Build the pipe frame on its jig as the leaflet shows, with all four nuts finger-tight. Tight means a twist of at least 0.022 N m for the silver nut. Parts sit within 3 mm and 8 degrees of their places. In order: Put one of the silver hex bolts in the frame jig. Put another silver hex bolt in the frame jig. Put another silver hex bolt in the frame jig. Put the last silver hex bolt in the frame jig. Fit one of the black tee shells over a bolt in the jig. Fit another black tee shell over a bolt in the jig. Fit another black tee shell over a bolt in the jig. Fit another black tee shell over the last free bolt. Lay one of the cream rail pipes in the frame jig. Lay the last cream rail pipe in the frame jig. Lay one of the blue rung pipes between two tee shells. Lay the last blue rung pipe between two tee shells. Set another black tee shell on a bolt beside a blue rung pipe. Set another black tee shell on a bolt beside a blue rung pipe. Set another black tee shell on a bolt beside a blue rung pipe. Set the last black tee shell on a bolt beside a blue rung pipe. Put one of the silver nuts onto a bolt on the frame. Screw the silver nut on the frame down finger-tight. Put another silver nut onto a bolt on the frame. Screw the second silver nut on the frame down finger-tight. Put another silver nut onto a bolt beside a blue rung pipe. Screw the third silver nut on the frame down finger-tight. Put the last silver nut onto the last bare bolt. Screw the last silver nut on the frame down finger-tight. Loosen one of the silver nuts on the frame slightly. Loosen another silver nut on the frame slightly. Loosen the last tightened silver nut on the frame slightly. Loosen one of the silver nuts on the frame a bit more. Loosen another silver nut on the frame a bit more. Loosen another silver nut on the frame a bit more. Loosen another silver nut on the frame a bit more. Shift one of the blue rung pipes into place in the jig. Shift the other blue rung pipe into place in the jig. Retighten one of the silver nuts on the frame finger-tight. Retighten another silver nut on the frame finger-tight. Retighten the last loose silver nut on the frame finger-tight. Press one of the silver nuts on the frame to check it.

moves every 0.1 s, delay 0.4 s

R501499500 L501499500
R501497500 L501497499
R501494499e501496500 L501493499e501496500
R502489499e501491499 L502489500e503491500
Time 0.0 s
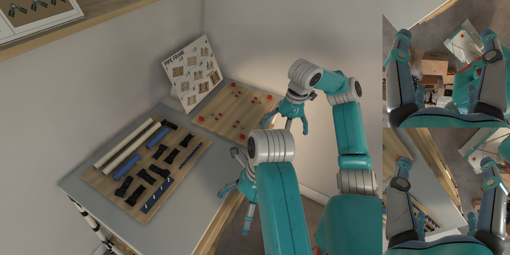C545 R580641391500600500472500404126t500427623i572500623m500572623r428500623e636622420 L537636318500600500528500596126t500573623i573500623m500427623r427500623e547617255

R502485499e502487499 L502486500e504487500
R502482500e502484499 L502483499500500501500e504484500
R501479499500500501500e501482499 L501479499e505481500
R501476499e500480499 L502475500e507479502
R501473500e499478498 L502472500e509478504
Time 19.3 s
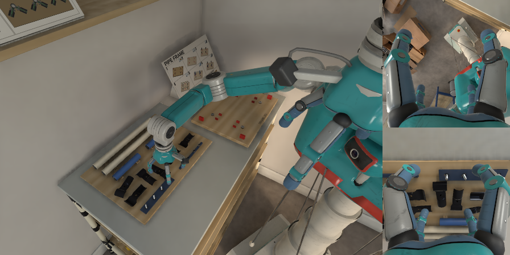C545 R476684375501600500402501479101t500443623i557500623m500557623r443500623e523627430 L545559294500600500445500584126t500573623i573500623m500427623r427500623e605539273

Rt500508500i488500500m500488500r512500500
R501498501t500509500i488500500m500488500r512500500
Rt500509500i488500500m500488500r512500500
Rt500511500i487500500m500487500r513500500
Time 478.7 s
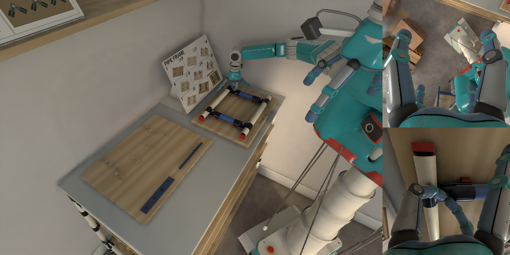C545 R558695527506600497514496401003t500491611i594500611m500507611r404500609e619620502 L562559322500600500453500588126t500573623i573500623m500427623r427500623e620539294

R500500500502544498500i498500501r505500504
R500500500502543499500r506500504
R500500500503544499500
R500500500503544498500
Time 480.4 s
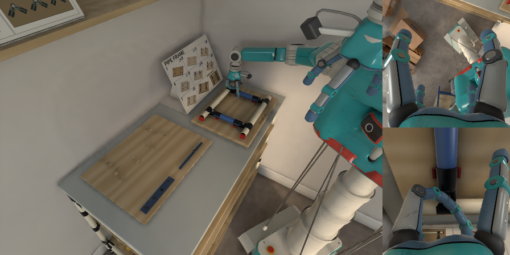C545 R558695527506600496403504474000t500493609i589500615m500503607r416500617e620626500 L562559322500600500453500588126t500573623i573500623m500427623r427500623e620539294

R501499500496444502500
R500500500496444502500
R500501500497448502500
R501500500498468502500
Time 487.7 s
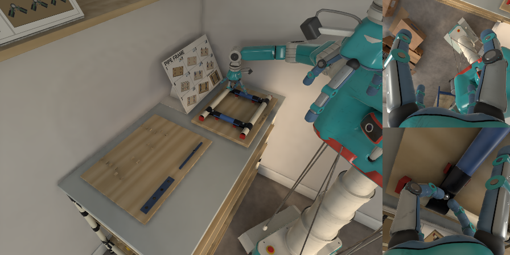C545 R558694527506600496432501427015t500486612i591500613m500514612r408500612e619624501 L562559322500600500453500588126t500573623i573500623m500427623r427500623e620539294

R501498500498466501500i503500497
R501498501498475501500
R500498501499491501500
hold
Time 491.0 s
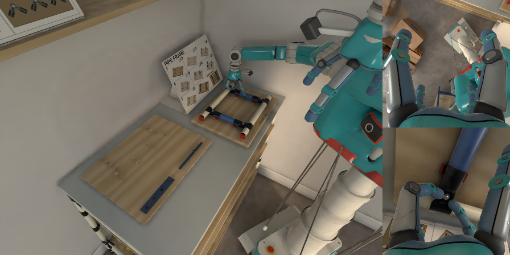C545 R558694527506600496417503444016t500485611i595500610m500515611r410500614e620624501 L562559322500600500453500588126t500573623i573500623m500427623r427500623e620539294

R477479457501484502500r498500498
R471488446500480500500r499500499
R469492441500478500500
R470492440500477500500
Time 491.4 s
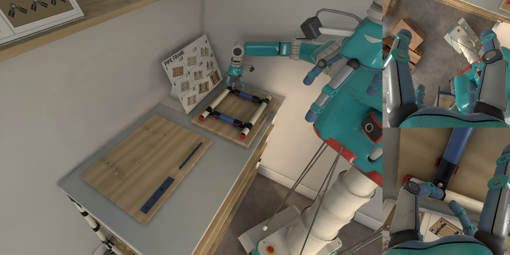C545 R555682520500600500422500438017t500485611i594500610m500515611r405500610e624620503 L562559322500600500453500588126t500573623i573500623m500427623r427500623e620539294

R469493440499477500500
R467495440499478500500
R468496441499478500500
R469497441499478500500
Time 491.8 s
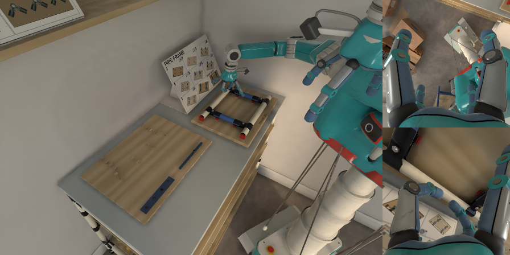C545 R542679495500600501446501416017t500485611i594500610m500515611r404500609e614619503 L562559322500600500453500588126t500573623i573500623m500427623r427500623e620539294

R469499440500478500500
R470500441500478501500
R470501441499477501500e455517470
R470503440499477500500e455521463
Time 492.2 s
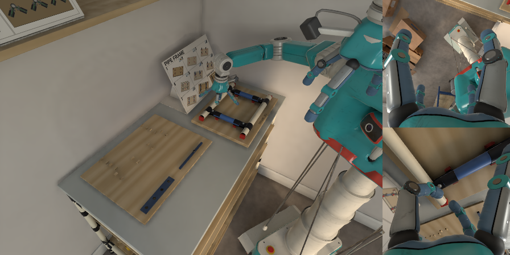C545 R528678468501600500478500402017t500485611i594500610m500515611r404500609e594620498 L562559322500600500453500588126t500573623i573500623m500427623r427500623e620539294

R470504441499478500500
R470506442499478500500
R472513446500480501500
R476519452500483501500
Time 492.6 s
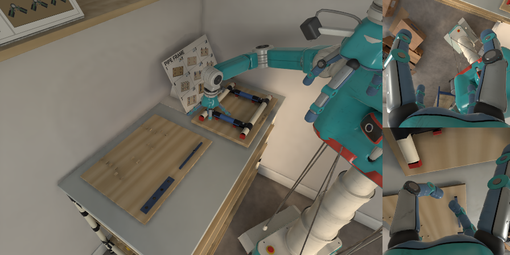C545 R515679441501600501513500401017t500485611i594500610m500515611r404500609e573626484 L562559322500600500453500588126t500573623i573500623m500427623r427500623e620539294

R486522471499489501500
R494522488499495501500
R499513498
hold
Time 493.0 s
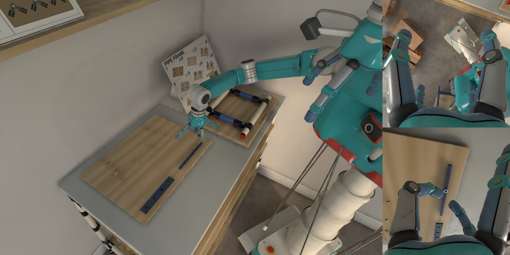C545 R503686417501600501542500409017t500485611i594500610m500515611r404500609e558633464 L562559322500600500453500588126t500573623i573500623m500427623r427500623e620539294

hold
R501498501
hold
hold
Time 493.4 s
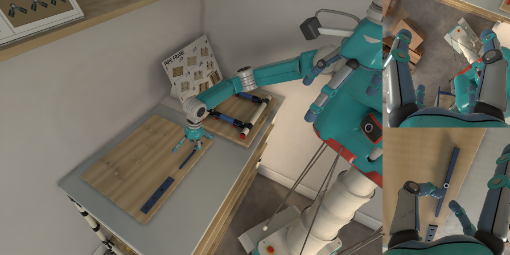C545 R502692414500600500546500411017t500485611i594500610m500515611r404500609e558635460 L562559322500600500453500588126t500573623i573500623m500427623r427500623e620539294

hold
hold
hold
R501510500
R501521500
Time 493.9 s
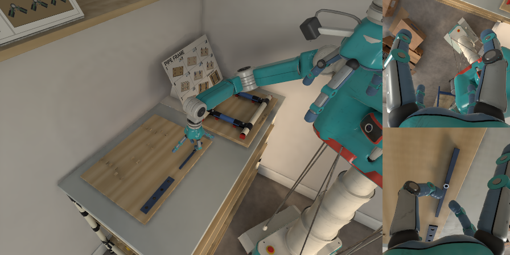C545 R502692414500600500546500411017t500485611i594500610m500515611r404500609e558635461 L562559322500600500453500588126t500573623i573500623m500427623r427500623e620539294

R501522500
R500516500500500500500
R501508500
hold
R501498500
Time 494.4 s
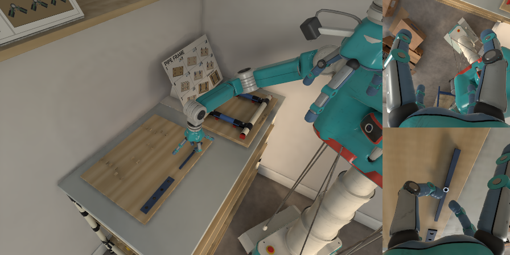C545 R502698414500600500546500411017t500485611i594500610m500515611r404500609e559638459 L562559322500600500453500588126t500573623i573500623m500427623r427500623e620539294

hold
Rt500504500i502500498m500496500
Rt500505500m500495500
Rt500505500m500495500
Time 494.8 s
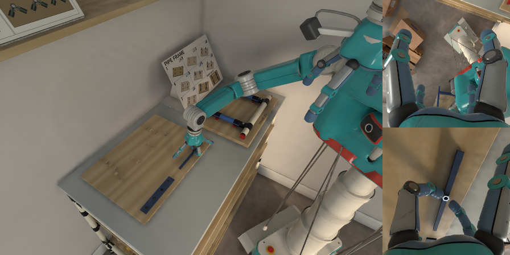C545 R502702414500600500546500411017t500485611i594500610m500515611r404500609e559639458 L562559322500600500453500588126t500573623i573500623m500427623r427500623e620539294

Rt500505500m500495500
Rt500505500m500495500
Rt500505500m500495500
Rt500502498i502500498m500497497
Rt500503496i499500500m500494494r504500503
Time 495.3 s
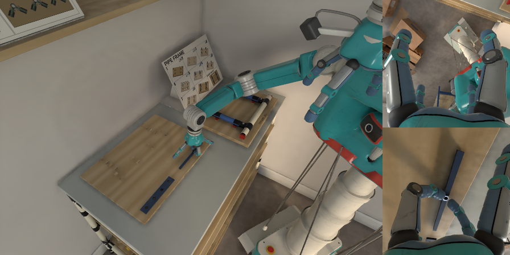C545 R502702414500600500546500411008t500490611i594500611m500511611r404500609e559639458 L562559322500600500453500588126t500573623i573500623m500427623r427500623e620539294

Ri497500502r505500504
Rt500505497i496500503m500492496r505500504
Ri497500502r505500504
Rm500493496r505500504
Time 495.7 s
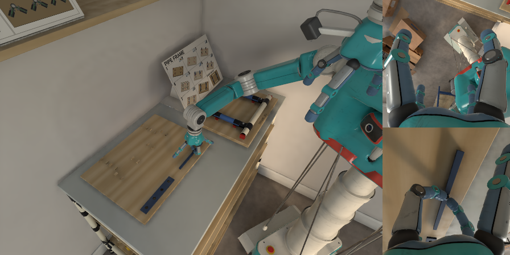C545 R502702414500600500546500411005t500492612i594500611m500510612r404500609e559639458 L562559322500600500453500588126t500573623i573500623m500427623r427500623e620539294

Ri501500500r506500504
Rr506500504
Rr506500504
Ri501500499r506500503
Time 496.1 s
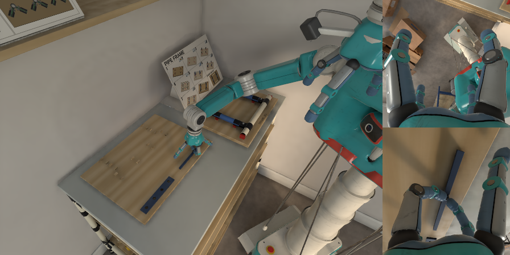C545 R502702414500600500546500411005t500491612i586500617m500509612r410500613e559639458 L562559322500600500453500588126t500573623i573500623m500427623r427500623e620539294

Ri498500501r504500502
R501496500
R500492501i497500502m500492495r501500501
R500485501i497500502r501500501
